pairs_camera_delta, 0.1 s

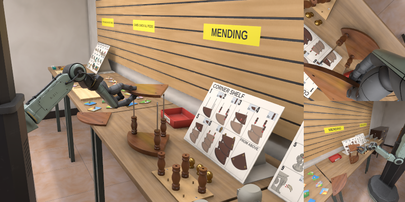R -77 -36 1239, 84 -23 49, 5 94 34, 5, tips 19 41 148, 31 65 151, 9 66 149, -13 52 67. Base. Camera 576, 0 -96 -29

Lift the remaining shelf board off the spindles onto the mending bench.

position x=-21 y=-9 z=+13 rotation rx=+1.0 ry=-1.1 rz=+0.0 grip=-5 thumb thumb_x=+9 thumb_y=+51 thumb_z=-29 index index_x=-7 index_y=-29 index_z=-15 middle middle_x=-3 middle_y=-25 middle_z=-15 ring ring_x=+0 ring_y=+0 ring_z=+0 | base forward=+0 left=+0 turn_left=+0.0
